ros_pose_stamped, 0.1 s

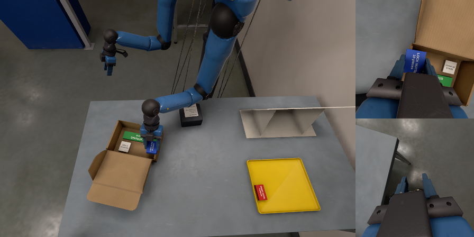R 505 -231 129, 41 0 -91, 0 -100 0, 40. L 472 336 121, 26 36 -90, 80 -60 0, 49. Base. Camera 497 605 894, -24 -39 -89, -87 49 2
right_pose: {position: {x: 0.5049, y: -0.2305, z: 0.1285}, orientation: {x: 0.977, y: 0.001, z: 0.212, w: 0.002}}
right_gripper: {position: 0.0399}
left_pose: {position: {x: 0.4724, y: 0.3359, z: 0.1214}, orientation: {x: -0.871, y: -0.436, z: -0.202, w: 0.103}}
left_gripper: {position: 0.0493}
base: {forward: 0.0000, left: 0.0000, turn_left: 0.000}

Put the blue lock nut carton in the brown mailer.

right_pose: {position: {x: 0.5046, y: -0.2305, z: 0.1287}, orientation: {x: 0.977, y: 0.001, z: 0.212, w: 0.002}}
left_pose: {position: {x: 0.4957, y: 0.3138, z: 0.1202}, orientation: {x: -0.883, y: -0.412, z: -0.205, w: 0.095}}
left_gripper: {position: 0.0394}
